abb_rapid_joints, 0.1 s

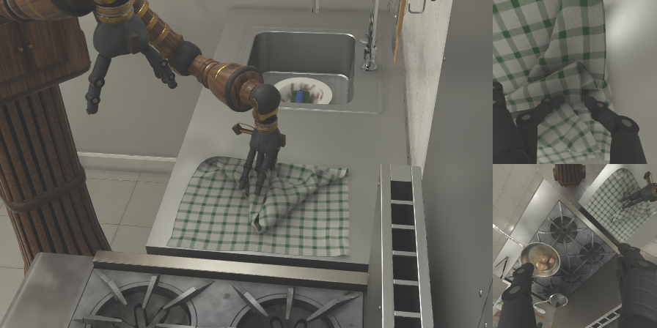R joints 110 -22 7 8 -115 -65, 666 29 583, 0 0 -100, 0 100 0, 126, tips 0 -75 145, 23 74 147, 0 74 147, -23 74 147. L joints 12 32 87 32 -99 -66, 503 452 58, 0 0 -100, -42 91 0, 30, tips 0 24 145, 23 -103 129, 0 -23 147, -23 -102 129. Torso joints 938. Camera 1598 -367 1225, -63 43 -64, 59 80 -4
T_ROB_R: MoveAbsJ [110.2,-22.2,6.6,8.3,-115.3,-65.5], vmax, fine, tool0;
T_ROB_R: g_MoveTo 126.1;
T_ROB_R: Set_thumb [0.0,-75.3,145.1];
T_ROB_R: Set_index [23.0,73.6,146.7];
T_ROB_R: Set_middle [0.0,73.6,146.7];
T_ROB_R: Set_ring [-23.0,73.6,146.7];
T_ROB_L: MoveAbsJ [11.6,32.0,87.3,31.8,-99.3,-66.5], vmax, fine, tool0;
T_ROB_L: g_MoveTo 29.6;
T_ROB_L: Set_thumb [0.0,24.3,144.8];
T_ROB_L: Set_index [23.0,-102.7,129.0];
T_ROB_L: Set_middle [0.0,-23.0,146.7];
T_ROB_L: Set_ring [-23.0,-102.2,129.3];
Set_torso [938.1];

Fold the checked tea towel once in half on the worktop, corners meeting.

T_ROB_R: MoveAbsJ [110.1,-22.2,6.8,8.3,-115.3,-65.5], vmax, fine, tool0;
T_ROB_L: MoveAbsJ [11.3,31.5,86.1,31.1,-98.0,-67.0], vmax, fine, tool0;
T_ROB_L: g_MoveTo 30.4;
T_ROB_L: Set_thumb [0.0,24.9,145.0];
T_ROB_L: Set_index [23.0,-103.0,128.7];
T_ROB_L: Set_middle [0.0,-23.2,147.0];
T_ROB_L: Set_ring [-23.0,-102.2,129.2];
